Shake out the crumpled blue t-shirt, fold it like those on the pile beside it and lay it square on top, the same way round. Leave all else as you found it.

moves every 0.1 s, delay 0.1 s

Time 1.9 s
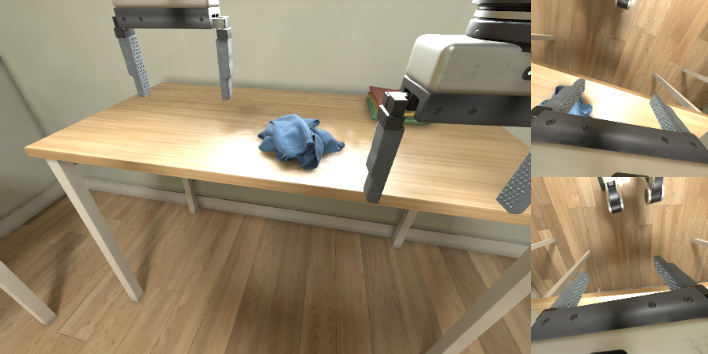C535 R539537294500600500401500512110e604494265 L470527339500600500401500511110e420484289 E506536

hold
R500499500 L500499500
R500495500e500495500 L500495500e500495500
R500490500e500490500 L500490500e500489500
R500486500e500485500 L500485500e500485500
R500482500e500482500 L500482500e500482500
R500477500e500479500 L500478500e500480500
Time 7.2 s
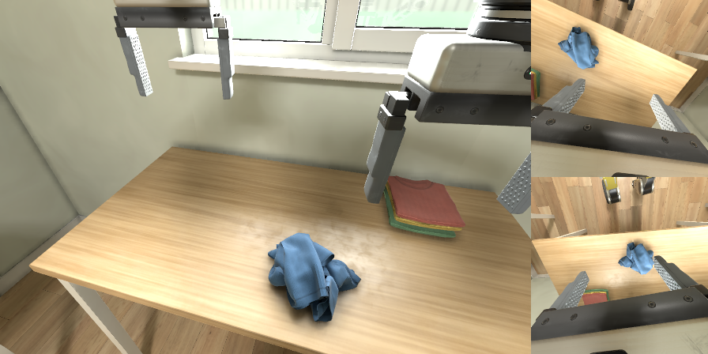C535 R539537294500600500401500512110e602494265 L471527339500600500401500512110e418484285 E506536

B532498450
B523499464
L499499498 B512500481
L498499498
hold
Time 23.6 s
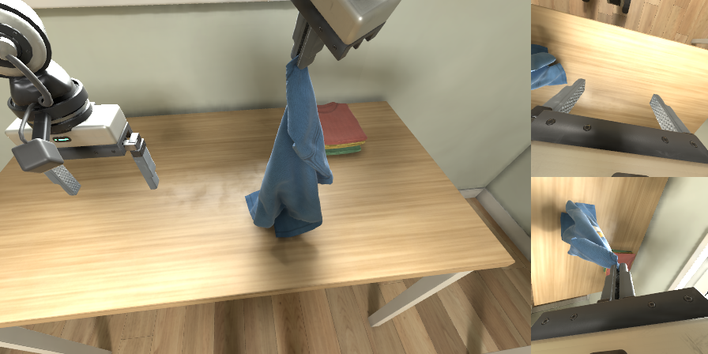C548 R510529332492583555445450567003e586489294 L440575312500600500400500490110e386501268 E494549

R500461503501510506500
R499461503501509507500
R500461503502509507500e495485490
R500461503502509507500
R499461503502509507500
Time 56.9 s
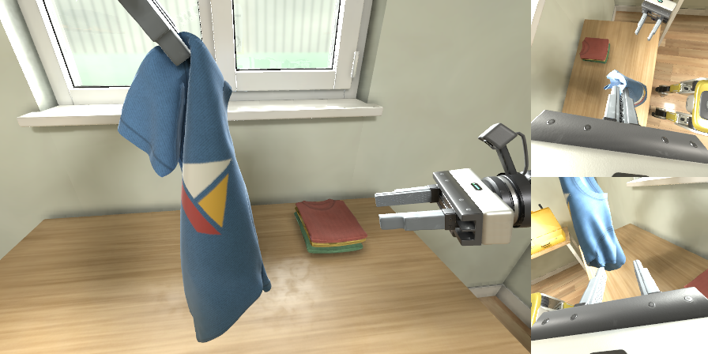C528 R541554325408530526528500596046e627536248 L477502325551583524505525403003e405481260 E494529

L502500500502513505500
L502500499502513506500
L503500499502512506500
L503500500502512505500
L502500500502513505500e509499506
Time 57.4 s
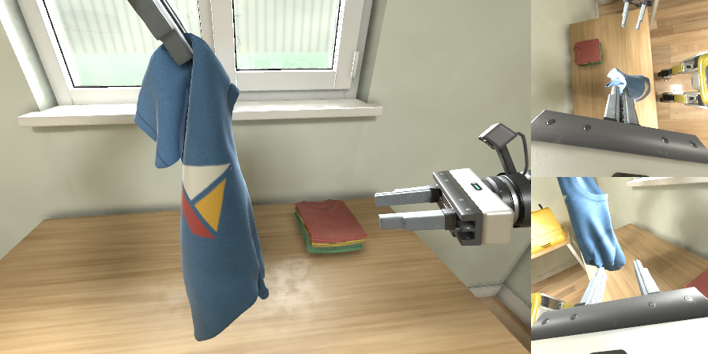C528 R541554326408530526528500596046e627536248 L479502325547587515479528406003e410482265 E494529

L501500500503513505500
L502500500503512505500
L502500500502512505500
L502500500502512506500
L502500500502513506500
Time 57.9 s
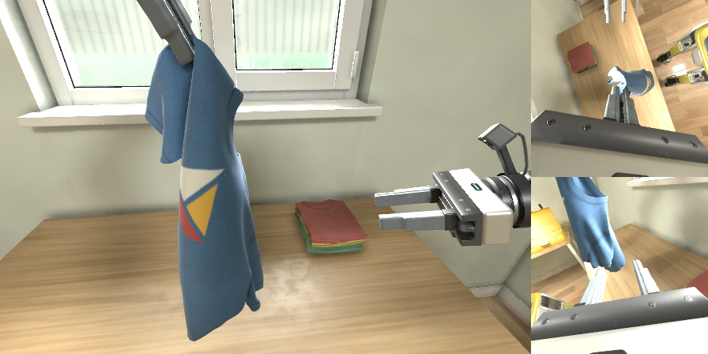C528 R541554325408530526528500596046e627536248 L480503324542590509456529415003e414481268 E494529

L502500500502513505500
L501500500503512505500
L501500500503512505500
L502500500502512505500
L502500500502512506500
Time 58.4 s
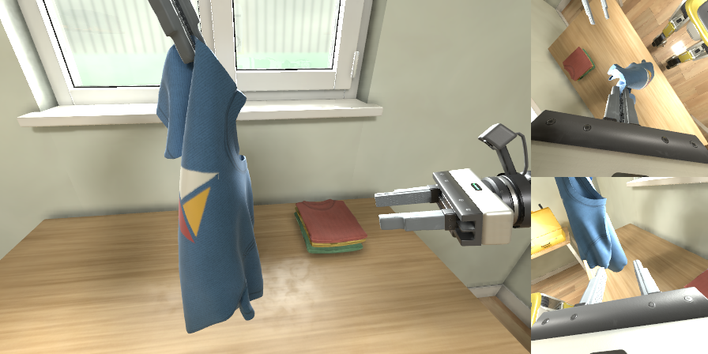C528 R541554325408530526528500596046e627536248 L480503325534594505435527430003e420482271 E494529

L502500500502513506500
L501500500502513505500
L501500501503512505500e512498501
L502499501503512505500
L502499500502512506500
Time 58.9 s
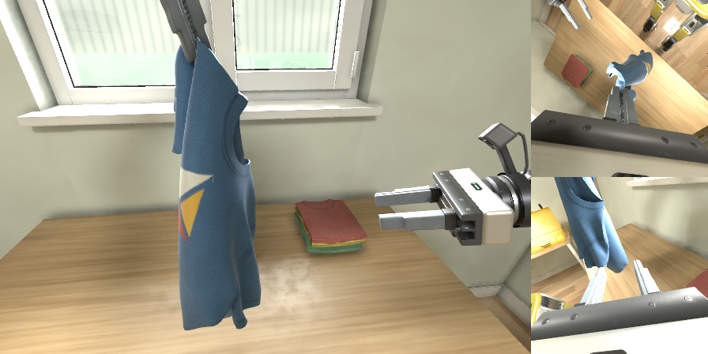C528 R541554325408530526528500596046e627536248 L481502325524597502416522451003e428481274 E494529

L501500501502512506500
L501500501502512505500
L501500500502510504500
L501500501502507503500
hold
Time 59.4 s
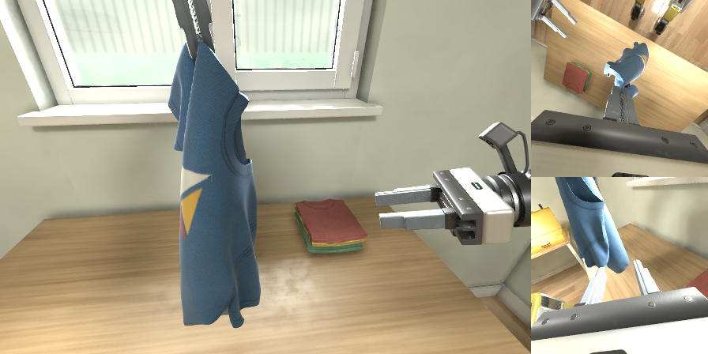C528 R541554325408530526528500596046e627536248 L482502325516599502406515469003e432481275 E494529

L500500500500501500500
hold
hold
hold
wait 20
R497505503500498502500 L500499500500503500500
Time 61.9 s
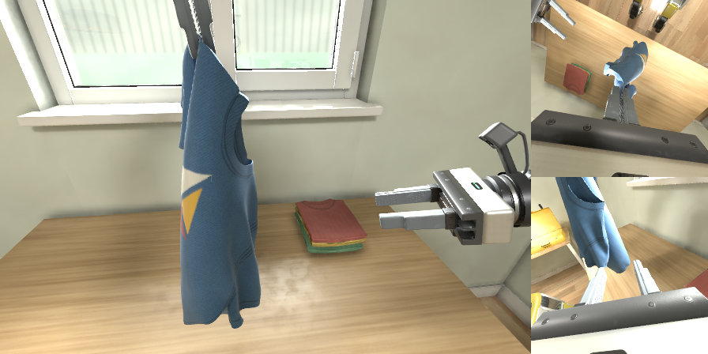C528 R541554325408530526528500596046e627536248 L482502325516599501406515470003e432481275 E494529

R492510505499496503500 L500499500501506500500
R486514506499493505500 L500500501501509500500
R482516507499492507500e494503529 L500500500501512500500
R481517506498491508500 L500500500501513500500
R481514505498491508503 L500500500501513500500
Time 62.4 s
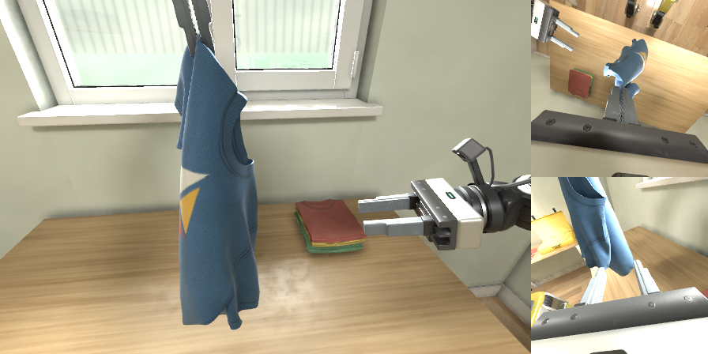C528 R534560329404522515517504599046e624538261 L482502325516599501402516486003e433482276 E494529

R480513503498491508500 L500500500501513500500
R479510501499492508500 L500500500502513501500
R479507499498492508500 L500500500502512501500
R479505498498491507500 L501500499501512500500
R478503498498491507500 L500500500501511500500
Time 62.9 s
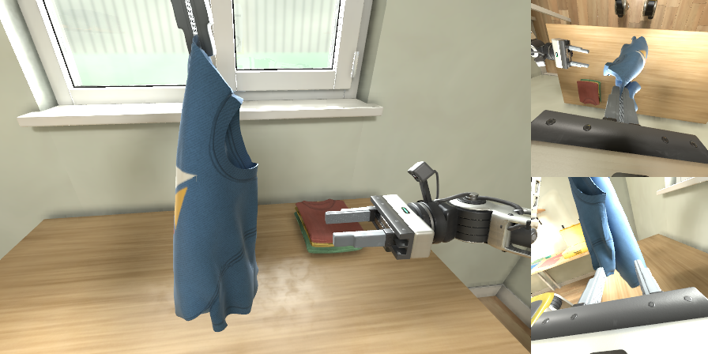C528 R524566329400508500500509600049e618543272 L482502325515599500401515508003e433483277 E494529

R478500496498491507500 L500500500501510500500
R477498494497491507500e484507520 L500500500500506500500
R476497492495490507500
R476495490495490506500
R477494489495491506500
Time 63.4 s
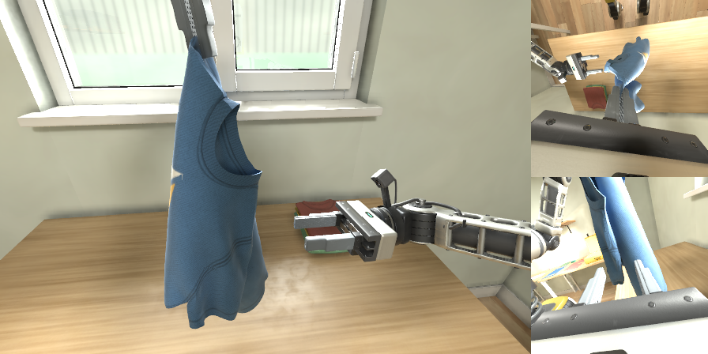C528 R510566326402493479479514597049e608549286 L482503325515599498404515522003e433484278 E494529

R480493490496492505500
R486495493497494503500
R493497496
hold
R500500500500500501500
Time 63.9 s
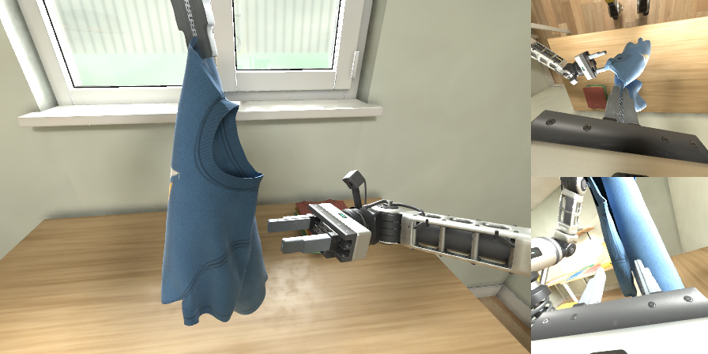C528 R502563322406485470468517593049e603552289 L482503325515599498404515522003e433484278 E494529

hold
hold
hold
hold
hold
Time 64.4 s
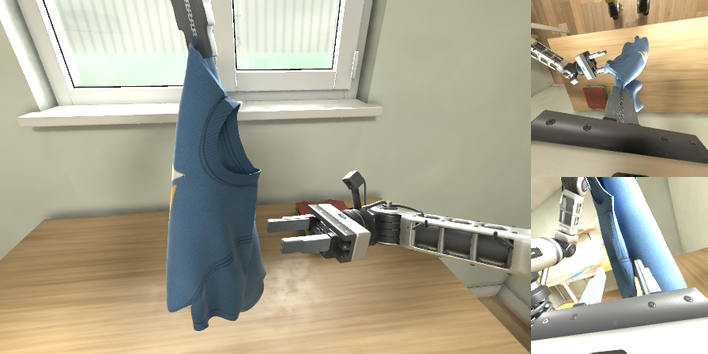C528 R502563322406485470468517593049e603552290 L482502325515599498404515522003e433484278 E494529

hold
hold
hold
hold
hold
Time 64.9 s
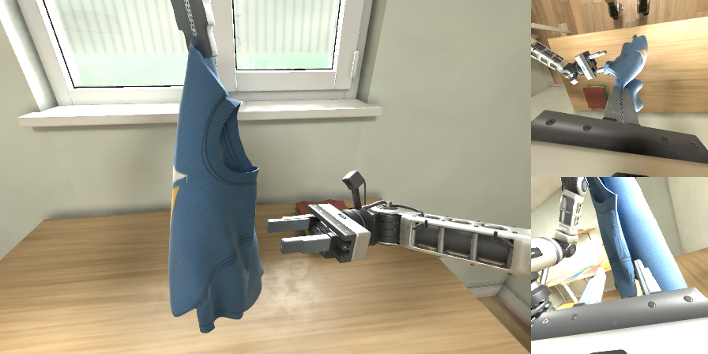C528 R502563322406485470468517593049e603552290 L482502325515599498404515522003e433484278 E494529

hold
hold
hold
hold
hold
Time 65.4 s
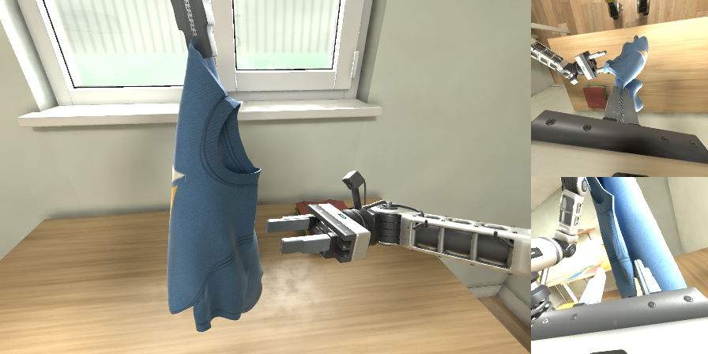C528 R502563322406485470468517593049e603552290 L482502325515599498404515522003e433484278 E494529

hold
hold
hold
hold
hold
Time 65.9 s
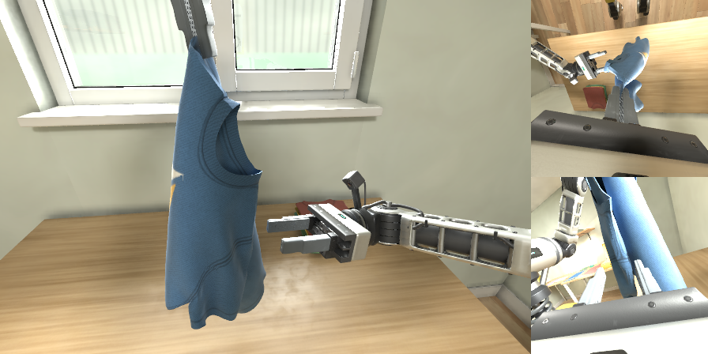C528 R502563322406485470468517593049e603552290 L482502325515599498404515522003e433484278 E494529

hold
hold
hold
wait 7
R495499498
R490499496
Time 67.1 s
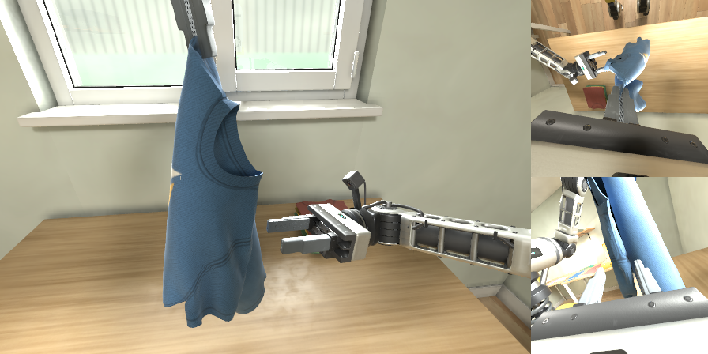C528 R502563322406485470468517593049e603552290 L482502325515599498404515522003e433484278 E494529

R485498495
R481498494e493498507
R479498493e493497507
R479497493499500499500e492502506
R484498495e494502504
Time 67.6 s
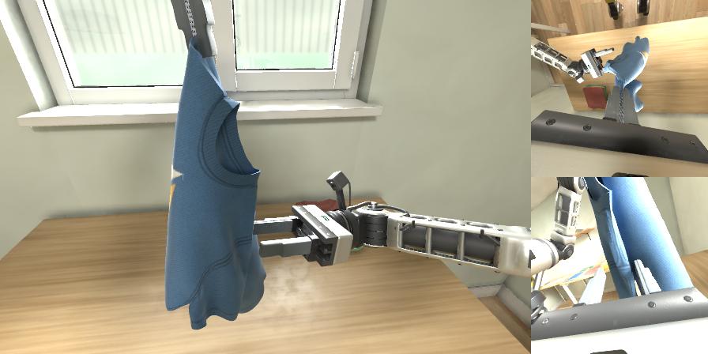C528 R492562319406485470468517593049e599552293 L482502325515599498404515522003e434484278 E494529

R489499496
R494499498
hold
hold
hold
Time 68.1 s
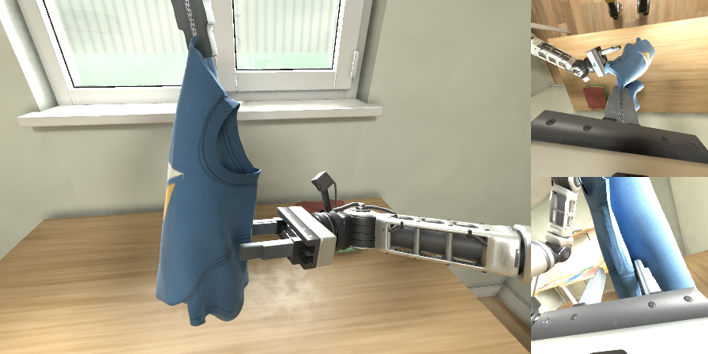C528 R488561318406485470468518593049e597553294 L482502325515599498404515522003e434484278 E494529

hold
R500500500500501500460
R500500500500501500460
R500500500500500500460
R500500500500500500494
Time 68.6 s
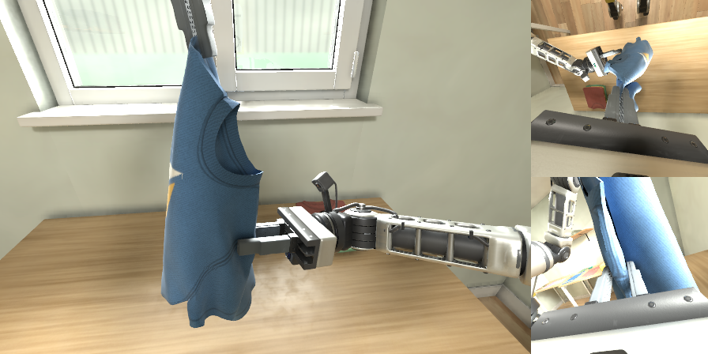C528 R488561318406485471468518593003e598553294 L482502325515599498404515522003e434484278 E494529

hold
hold
hold
hold
hold
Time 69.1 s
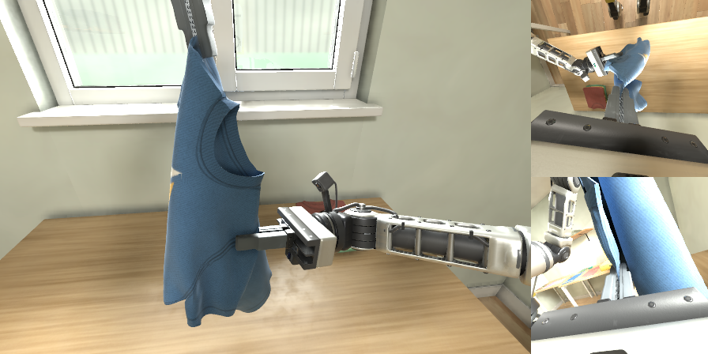C528 R488561318405485471468518593003e598553294 L482502325515599498404515522003e433484278 E494529

hold
hold
hold
hold
hold
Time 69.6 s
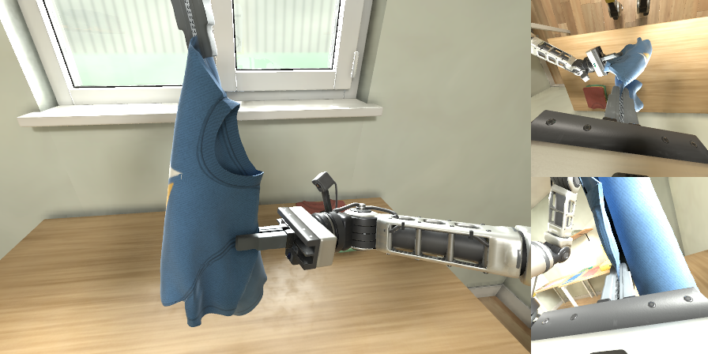C528 R488561318405485471468518593003e598553294 L482502325515599498404515522003e434484278 E494529

hold
hold
hold
hold
hold
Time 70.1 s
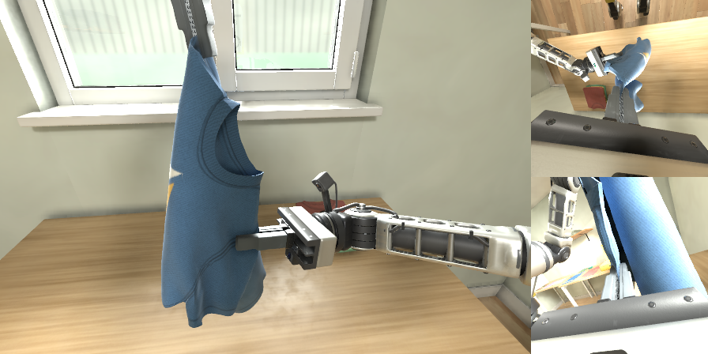C528 R488561318405485471468518593003e598553294 L482502325515599498404515522003e434484278 E494529

hold
hold
hold
hold
hold
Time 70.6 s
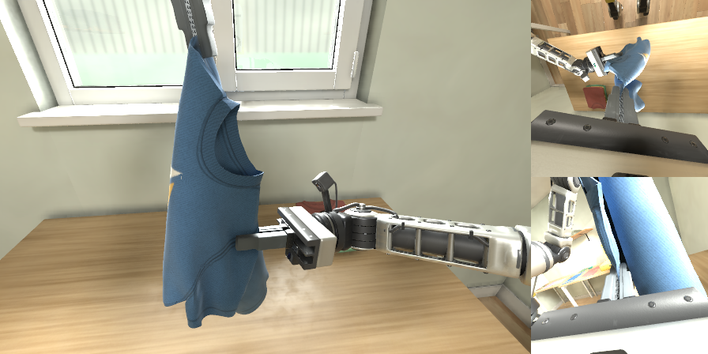C528 R488561318405485471468518593003e598553294 L482502325515599498404515522003e434484278 E494529

hold
hold
hold
hold
hold
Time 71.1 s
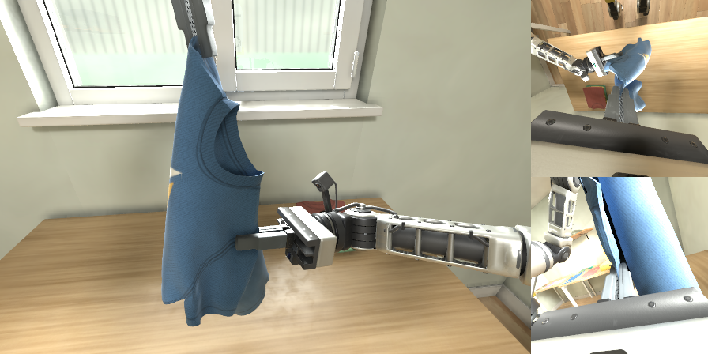C528 R488561318405485471468518593003e598553294 L482502325515599498404515522003e434484278 E494529

hold
hold
hold
hold
hold
